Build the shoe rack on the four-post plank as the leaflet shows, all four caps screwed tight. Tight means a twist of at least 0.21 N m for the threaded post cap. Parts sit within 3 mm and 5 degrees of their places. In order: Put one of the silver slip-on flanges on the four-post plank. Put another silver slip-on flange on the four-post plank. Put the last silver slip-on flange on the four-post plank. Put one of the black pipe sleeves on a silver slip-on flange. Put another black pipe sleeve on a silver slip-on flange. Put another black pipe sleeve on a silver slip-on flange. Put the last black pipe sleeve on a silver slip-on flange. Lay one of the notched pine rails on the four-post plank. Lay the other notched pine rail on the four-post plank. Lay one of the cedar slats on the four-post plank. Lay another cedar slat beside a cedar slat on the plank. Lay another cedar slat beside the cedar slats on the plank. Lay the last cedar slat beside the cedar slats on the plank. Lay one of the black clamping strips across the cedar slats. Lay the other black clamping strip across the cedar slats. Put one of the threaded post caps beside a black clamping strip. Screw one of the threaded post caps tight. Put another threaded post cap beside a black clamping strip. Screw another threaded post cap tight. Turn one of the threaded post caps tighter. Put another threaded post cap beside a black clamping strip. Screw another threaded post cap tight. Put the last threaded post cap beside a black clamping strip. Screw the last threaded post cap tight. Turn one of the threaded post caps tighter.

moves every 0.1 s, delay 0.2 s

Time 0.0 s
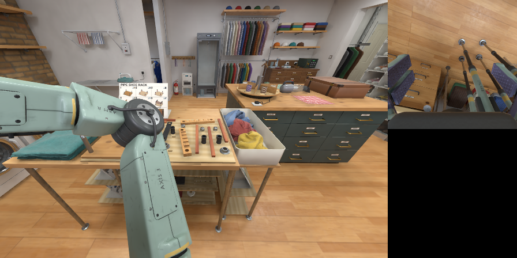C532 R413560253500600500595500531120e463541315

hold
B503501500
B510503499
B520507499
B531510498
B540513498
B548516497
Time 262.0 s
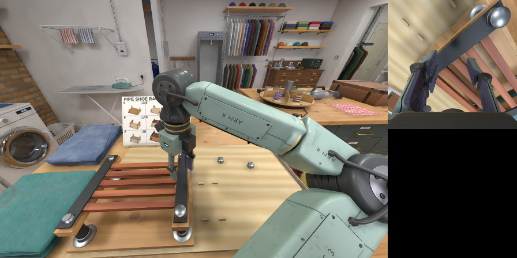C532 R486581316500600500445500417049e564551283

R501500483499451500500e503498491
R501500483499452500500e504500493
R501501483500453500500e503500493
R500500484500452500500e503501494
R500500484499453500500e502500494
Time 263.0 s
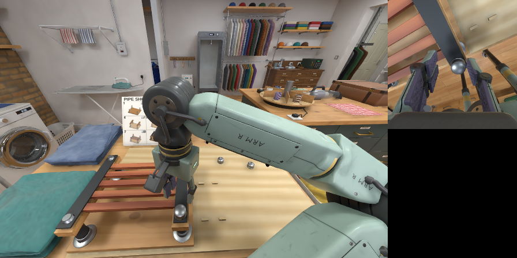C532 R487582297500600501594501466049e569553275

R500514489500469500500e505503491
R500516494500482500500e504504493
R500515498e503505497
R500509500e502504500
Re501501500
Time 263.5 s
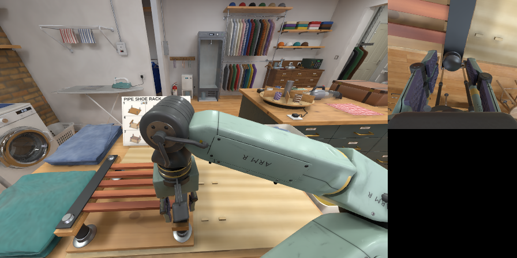C532 R488588292500600500598500521049e571554271

R500500500
hold
R500500500500500500460
R500500500500500500460
R500500500500500500460
R500500500500500500460
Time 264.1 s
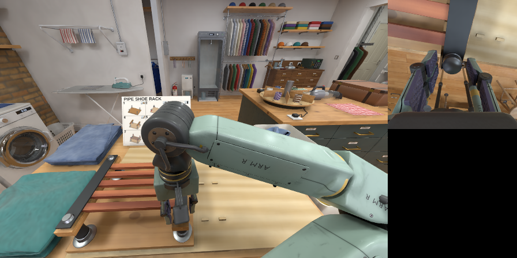C532 R488590292500600500598500521048e571555270

R500500500500500500462
hold
hold
hold
R499500500500503500500
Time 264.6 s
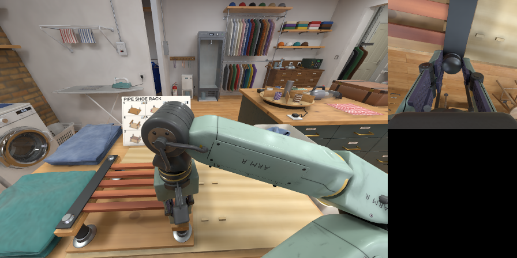C532 R488590292500600500598500521030e571555270

R499500500500522500500
R499500499500544501500
R499500499500554501500e498479473
R499500500500555501500e499491488
R499500500500554501500e500502501
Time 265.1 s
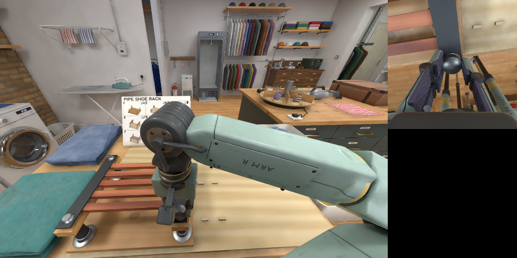C532 R488590292500600500598500478030e571549264

R500501501500554500500e502505504
R501501501500555500500e499501501
R501501500500555499500e501498497
R501501500500555499500e499497498
R501501500500555500500e500501501
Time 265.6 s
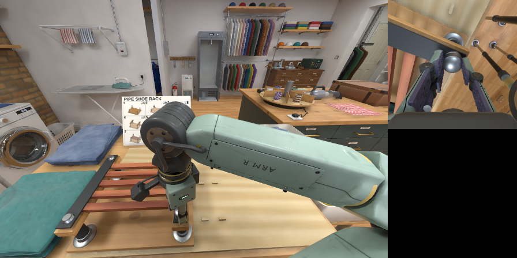C532 R487590291500600500533500406029e571548262

R501501499500555500500e499501501
R501501499500555500500e500499498
R501501498499550500500e499499498
R501501498499546500500e500501500
R500501498499544500500e500501501
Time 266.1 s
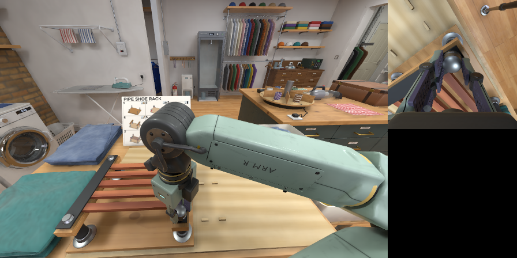C532 R487590292499600501440500420030e571548262

R499501499500542499500e500498500
R500501499499541500500e499498499
R500500498499541500500e499497497
R499500497499541500500e499497497
R499500499500542500500e499498498
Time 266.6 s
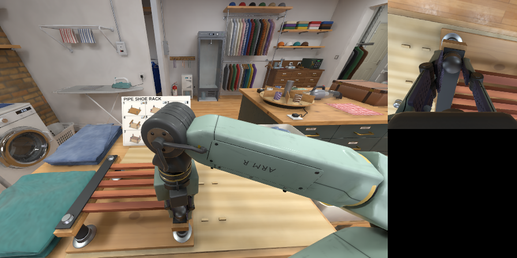C532 R487590292500600500401500487030e571548262

R500500500500542500500e500500500
R500500499500542500500e499500501
R499501499499541500500e500501503
R498501498499541500500e500502504
R499501500499542500500e499499501
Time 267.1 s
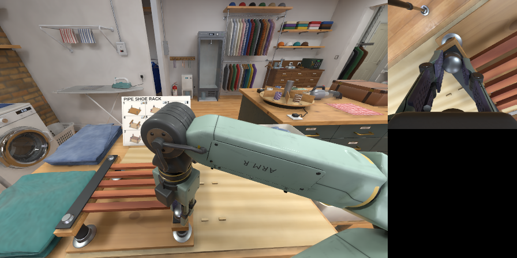C532 R488590292500600501419500559030e571548261

R500501500500542500500e500497495
R500500500500542500500e500498497
R499500500500539500500e500499499
R498500500499524501500
R498500501500510501500e500500500
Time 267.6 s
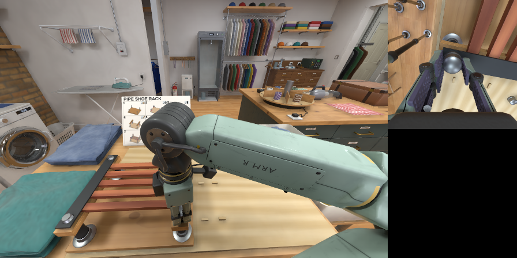C532 R488590292501600500482500598030e570547261

hold
R500500500
R500500500500500500525
hold
hold
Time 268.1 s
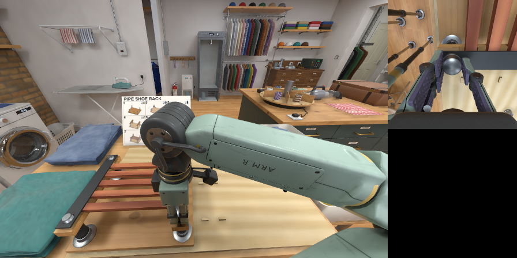C532 R487590292500600500497500600029e570547262

hold
hold
hold
R500498500
R500490500
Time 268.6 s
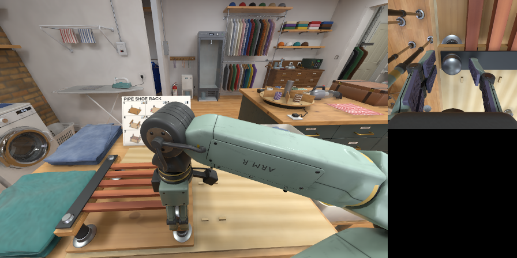C532 R487590292500600500497500600055e570547261

R503481503500498500500e499500505
R515478513500493500500e502502498
R527482525500488500500e505504489
R537494533500484500500e508512488
R540507535500482500500e509517491
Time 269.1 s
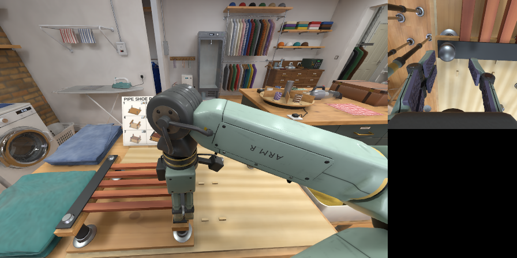C532 R492583296500600500490500599055e571547261

R541515536500482499500e508513488
R543518537501481499500e505506485
R544519536501481499500e504507489
R545519537501481499500e503504491
R544518537501481499500e503506497
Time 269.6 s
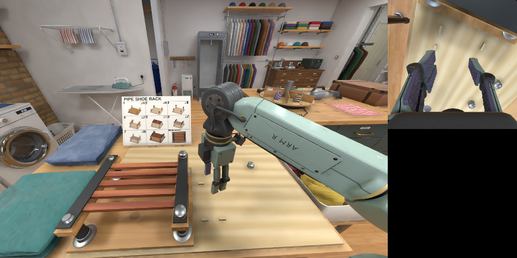C532 R514588315499600499457500590055e575554255

R544516537501481499500e501502501
R543516537501482499500e501505507
R542515537502482499500e502512513
R543516538501481499500e500509516
R544517538501481499500e497501515
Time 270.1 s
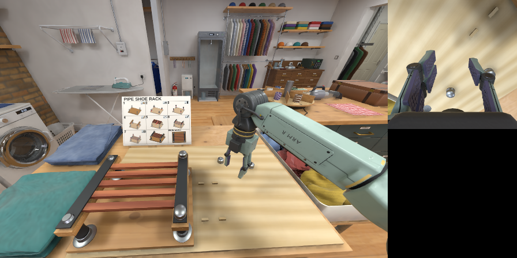C532 R537597335499600499429500570055e576557256

R544516537501481499500e497504518
R542516536502482499500
R535516531501485499500
R528515526501487499500
R517514516501492499500
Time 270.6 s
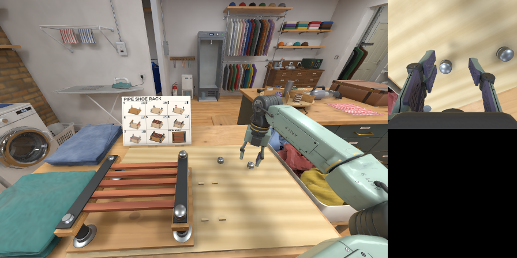C532 R560605354499600499410499543055e575561266

R508513508501496499500
R503508503
hold
hold
hold
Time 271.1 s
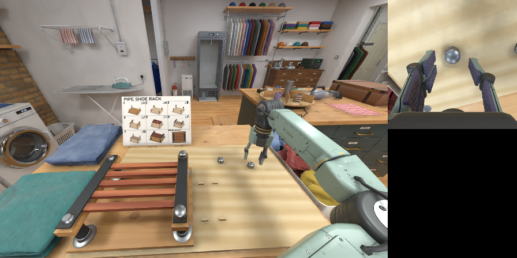C532 R567611360499600499405500533055e574566272

R499508501
R499517502501500499500
R500520501
R500518500
R501514500
R500509500
